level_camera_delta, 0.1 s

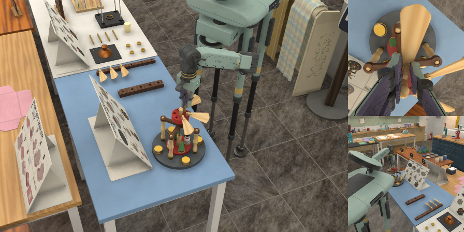R 82 1167 1287, 0 100 -4, 84 -2 -54, 12. Base. Camera 1430, 2 70 72, 100 -2 0

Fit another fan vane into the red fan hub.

R500503500500500500496 B500500500
